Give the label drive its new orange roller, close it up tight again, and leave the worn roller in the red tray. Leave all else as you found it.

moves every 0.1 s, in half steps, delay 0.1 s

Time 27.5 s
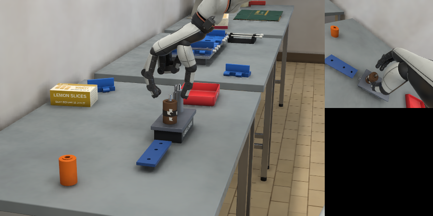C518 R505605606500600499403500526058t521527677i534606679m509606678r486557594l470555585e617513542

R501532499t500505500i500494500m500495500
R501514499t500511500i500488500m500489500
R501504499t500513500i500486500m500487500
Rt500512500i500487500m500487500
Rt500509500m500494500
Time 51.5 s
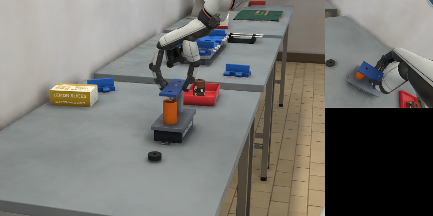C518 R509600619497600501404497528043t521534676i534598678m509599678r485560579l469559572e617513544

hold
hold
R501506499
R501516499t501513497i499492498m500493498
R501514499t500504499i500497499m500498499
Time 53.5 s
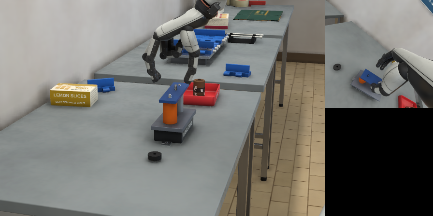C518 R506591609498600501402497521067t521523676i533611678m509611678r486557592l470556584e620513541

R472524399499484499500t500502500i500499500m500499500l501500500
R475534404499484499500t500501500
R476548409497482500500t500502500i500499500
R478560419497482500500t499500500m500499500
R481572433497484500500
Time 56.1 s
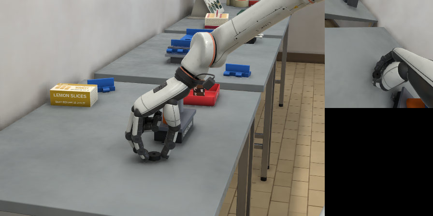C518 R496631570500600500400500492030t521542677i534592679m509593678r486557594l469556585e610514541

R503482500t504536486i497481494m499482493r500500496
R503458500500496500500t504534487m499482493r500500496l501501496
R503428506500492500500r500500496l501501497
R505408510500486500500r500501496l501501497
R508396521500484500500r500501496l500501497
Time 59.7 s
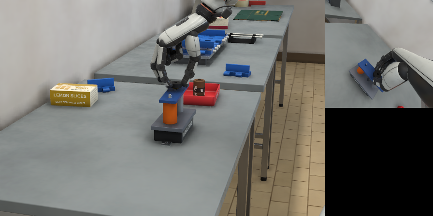C518 R510598621500600498400500506025t522545676i534591677m508592677r486561580l469559572e613515550

R473500488503534500500t500509498i499496499m500495499
R446500479t501500500i500501500m500501500r500499500
R425502486t503503499i501505501
R421504508t504512498i501504501
R437500537t497513497i500502500m500502500
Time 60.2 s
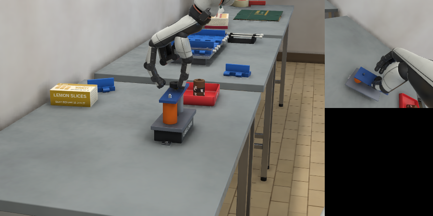C518 R502598619501600499404501527039t525531678i533590677m508591677r486560580l469559572e611515549

R465498552t496501499i500505500m500505500
R499498551t499489501i500511501m500511501r500499506l501498505
R527498539t500483501i500516501m500516501r500499505l500498504
R544496517t500480501i500518501m500518501r500498510l501497508
R548498490t500483500i500515500m500515500l500499505
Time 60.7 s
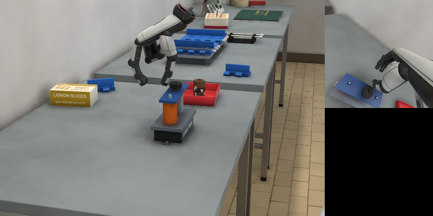C518 R495599630501600500404501526048t521534676i534602678m508603678r486559584l469557576e603519557

R537498466t501486500i500508500m500508500r500499506l500500504
R520500450t503486500r500500503l500500502
R493500446t506490500r500500503l501500502
R468498456t507496500l501500502
R454498479t506501501l501500502
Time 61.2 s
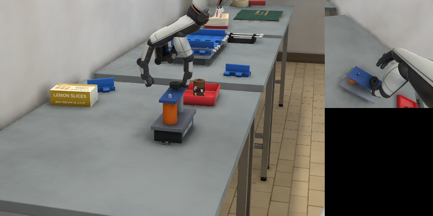C518 R502598623500600500403500526084t518511676i534616678m508617678r486557592l469556582e610516550

R449498504t505505501
R461500529t501508501l500499501
R481500546t497511500
R510498551t493511500
R534500546t490507500
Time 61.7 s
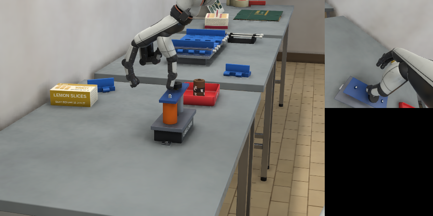C518 R492598625501600499404501527079t536516677i534616678m508617678r486557594l469555585e603519556

R553500525t487498500
R558502497t486490500
R544502468t490483501
R521502449t496483501
R492500448t501488500
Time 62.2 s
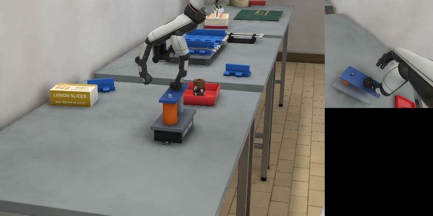C518 R503598627500600500404500526076t513519676i534616678m508617678r486557594l469555585e610516551

R469500457t505494500
R456500480t507500500
R452498504t508506501
R461498529t505512501
R479498549t499515501
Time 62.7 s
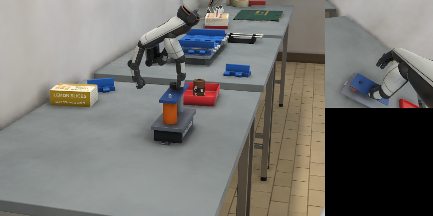C518 R495599620501600500404501527094t524502676i534616678m508617678r486557594l469555585e606517552

R509498555t492516500
R534498549t489514500
R552502530t485503500
R557502498501496501500t484493500
R544502468t489486500
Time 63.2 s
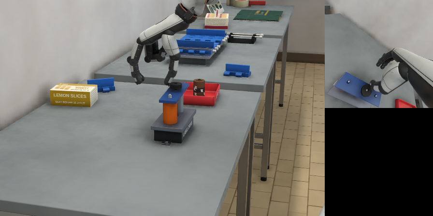C518 R497598630500600500404500527063t525532675i534616678m508617678r486557594l469555585e605518556

R527502451t494485500
R509500464t501487501
Rt505492501
Rt507496501
Rt506501501
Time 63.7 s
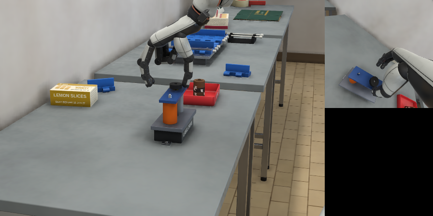C518 R503599624500600501404499526083t514513676i534616678m508617678r486557594l469555585e611516550

R501498496t505503500
R487498482t503504500
R470498471
R456498483t503506500
R449498504t503509500
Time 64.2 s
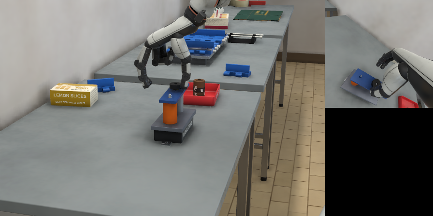C518 R500599621500600500404500526086t519509676i534616678m508617678r486557594l469555585e610516550

R461498532t500511500
R481498549t497510500
R511498552t493507500
R534498543t490500500
R550500520t491495500
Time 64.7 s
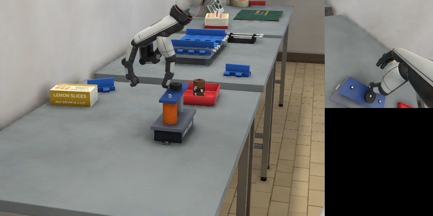C518 R492599627501600500404501527071t527524676i534616678m508617678r486557594l469555585e603519556

R554502493t494491500
R542500468t498488501
R523500453t502489501
R496500452t505491501
R475498460t508496500
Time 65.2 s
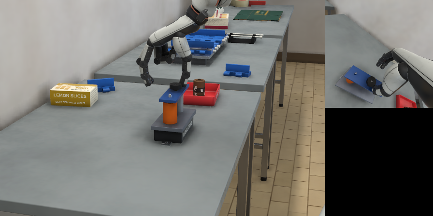C518 R503599625499600500404499526079t513516676i534616678m508617678r486557594l469555585e610516551

R461498474t508501500
R452498487t507506500
R452498513t505509500
R460500534t501511500
R487500551t498509500
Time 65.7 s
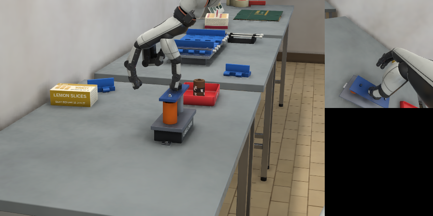C518 R493599620501600500404501527085t525510676i534616678m508617678r486557594l469555585e605517552

R511498558t495507500
R535498542t496501500
R551498521t497498500
R552498494t498495500
R543498475t500494500
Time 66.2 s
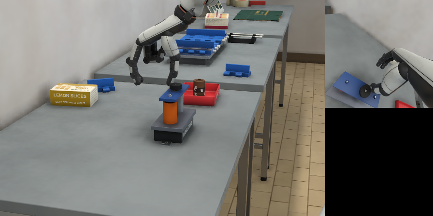C518 R496599631500600500404500526074t521521676i534616678m508617678r486557594l469555585e604519557

R526500461t501494501
R510500454499500499500t504493501
R493500449499496499500t508493501
R479498452499490499500t509499500
R464498463499486499500t510504500
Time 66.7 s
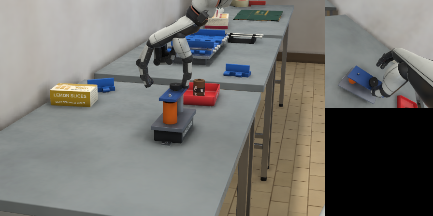C518 R501599622500600500403500523086t519509677i534616678m508617678r486557594l469555585e610516550

R456498480500486500500t505506500
R452500501500486500500t502506500
R459500519499486501500t499505500
R477500536499484501500t497502500
R500498547499486501500t495501500
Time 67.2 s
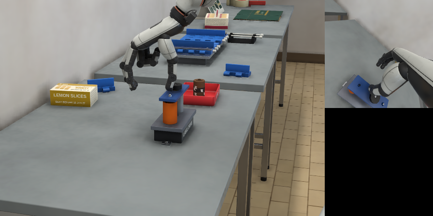C518 R491599620501600500401501511079t527516677i534616678m508617678r486557594l469555585e602519555

R524496539500486503500
R545498526500486503500t496501500i500497500m500497500
R561498508500486500500t499503500i500495500m500495500
R568500493500486500500t500504500i500493500m500493500
R566498471500486500500m501489500
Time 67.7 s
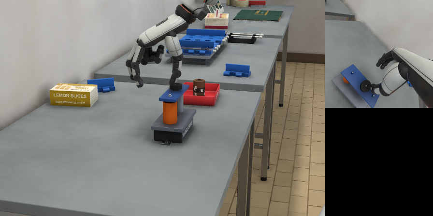C518 R498599628500600500400500498072t520521677i534614678m508615678r486557594l469555585e602521560

R561496459499482499500t501503500i500495500m501495500
R537496469500458497500t500503500i500494500m500495500
R514498488500432497500t500503500
R500504500497434497500t500508500i500492500m500493500
R499504501497464497500t500511500i500489500m500488500
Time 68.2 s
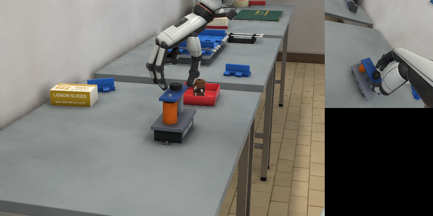C518 R510599622499600502409499459056t521527677i534604678m509604678r486557594l469555585e604521563

R501502499497498497500t500511500i500487500m500488500
R503500497497522497500t500510500i500489500m500488500
R501500499499540499500t500510500m500495500
R501498499500560500500t500500499i500498499m500499499
R503498500500572500500t502510497i499494498m500494497r500500497l501501498
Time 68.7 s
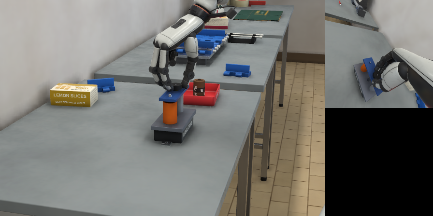C518 R509599622500600499406500465028t521540677i534589679m509591679r486557594l469555585e605520561

R501498501501570501500t504523492i498487495m499487494r500500496l501501496
R501496501503566503500t505533489i497482494m499483493r500500496
R503496500504558501500t506533488r500500496l501501496
R503496500503554500500t507529491m499486495r500500496l501501497
R501496501503550500500t508523493i497486496m499488496r500500496l501501497
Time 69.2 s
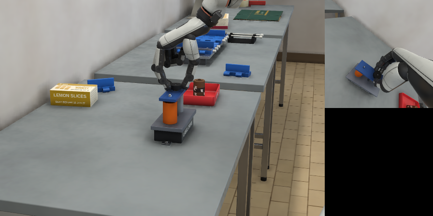C518 R510600621500600498403501525024t518543675i535588678m509589677r486557589l470556580e614514547

R501496501503546500500t509527492i497485496m499486495r500501496l500501497
R501496501503544500500t510531490i496483495m499484494r500501496l500501497
R501496501501544499500t511534489i496482494m499483493r500501496l500501497
R503498500501544499500t512532489i496484494r499501496l500501497
R504498501501548499500t514530490i497485494m500484493l500501497
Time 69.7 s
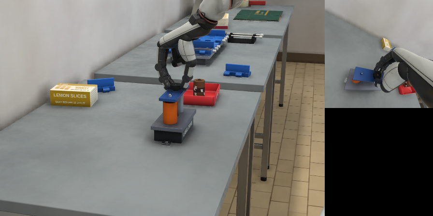C518 R509600621500600499422500563024t515542675i534586678m508589678r486558583l470558575e618513542

R504498501501552499500t515528491i497486495m500485494r499502498
R504498501501544499500t515527492i497487496
R504498501501526499500t516526492i496488496r500502499
Ri497489496r500502499
R507498504499504499500t511524493i497491497m499485494
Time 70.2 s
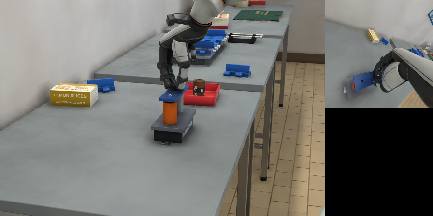C518 R509600621499600500450499586024t519542676i534584677m509590678r486560580l469559572e616513541

hold
hold
R509496503t506514497i499495498m499492497
Rt500501500i500499500m500499500
R509494503t500499500i500501500m500501500
R506490503t500499500i500501500m500501500
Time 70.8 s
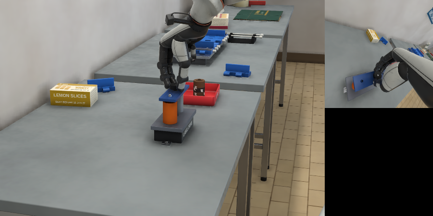C518 R509599621500600500450500587026t519541676i535586678m510592679r486561579l469559572e616513541

R504472501t500499499i499501499m500502499
R504450498500500500500t500501499i499498499m500500499
R511440494500494500500t500496500i500504500m500504500r500500501l500500501
R518440490500490500500i500508500r500499502l500499502
R528442485499486499500t501491501i500513500m499508500r500497509l501497508
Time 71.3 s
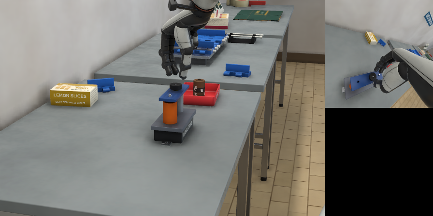C518 R511589621500600500448500586032t520538676i534589678m510594678r486561580l469559573e618513540

R538438481499484499500t502497501i499506501m499502500r500498506l501498505
R545442476500484500500t501493501i500507501m499506500r500496506l501498507
R546448475500484500500t501497500i500503500m500502500r500498505l501499506
R546454475499486499500t500492500i500508500m500508500
R546458478499486499500t500488500i500512500m500511500r500500503
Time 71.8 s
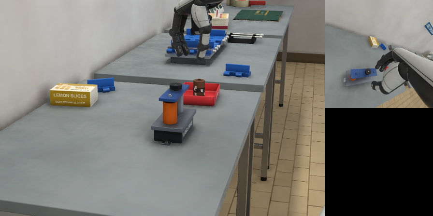C518 R521574616500600501436499577050t521530677i534601678m509602678r486556590l470556583e629512533

R543462478499486499500t500484500i500516500m500515500r500501502l500500501
R538468481499490499500t500483500i500517500m500517500r500501502
R521482490499494499500t501485500i500515500m500515500
R507494496t500491500m500510500
hold
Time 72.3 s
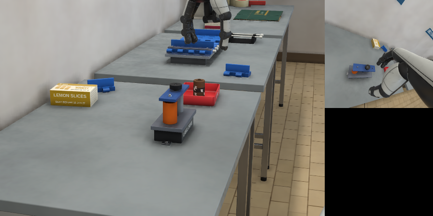C518 R530566611500600501430499571096t521507677i534625678m509625678r486557593l470556584e637512526

hold
hold
hold
hold
R501500501
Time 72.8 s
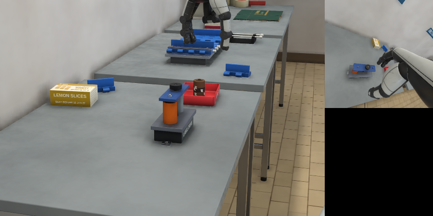C518 R529566611500600500430500571101t521505677i534627678m509627678r486557593l470556585e637512526

hold
R500500500
hold
hold
hold
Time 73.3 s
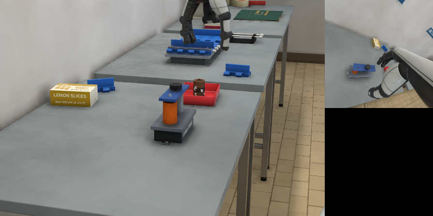C518 R529567611500600500430500571101t521505677i534627678m509627678r486557593l470556585e636512527

done
